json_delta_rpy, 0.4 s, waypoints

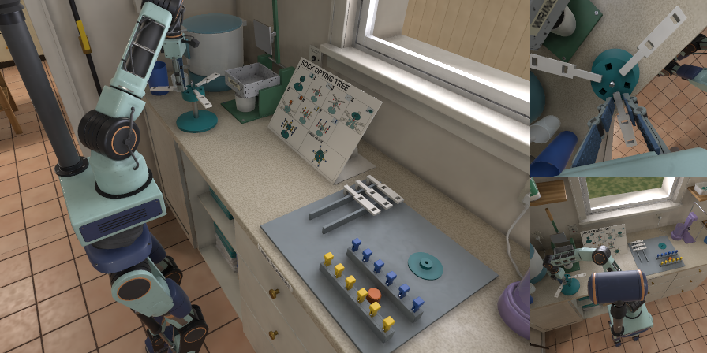R 369 457 171, 0 0 -100, -53 -85 0, 28. Base. Camera -38 -853 793, 40 67 -63, 86 -52 0

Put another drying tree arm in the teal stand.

{"arm": {"position": {"x": 1.1, "y": -3.4, "z": 50.0}, "rotation": {"roll": -0.1, "pitch": 0.1, "yaw": 0.0}, "grip": 0.20}}
